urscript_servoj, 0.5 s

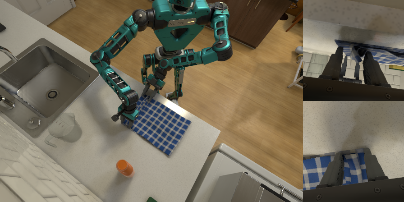R joints 62 55 -58 89 59 -93 -110, 528 -379 24, 20 -18 -96, -68 -73 0, 40. L joints 96 -14 -117 97 -153 51 -79, 387 -243 27, 54 -60 -59, 74 67 0, 41. Torso joints 212. Camera 865 -345 933, -44 12 -89, 19 98 4
servoj([1.0776, 0.9591, -1.0107, 1.5590, 1.0308, -1.6149, -1.9127]) # right
rq_move(146) # right
servoj([1.6769, -0.2531, -2.0454, 1.6866, -2.6636, 0.8891, -1.3843]) # left
rq_move(145) # left
set_torso([0.212])

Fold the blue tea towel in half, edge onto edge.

servoj([1.0245, 1.0805, -0.9905, 1.6438, 1.0749, -1.5863, -1.9294]) # right
servoj([1.6205, -0.3111, -2.0052, 1.6421, -2.6545, 0.8806, -1.4730]) # left
set_torso([0.213])
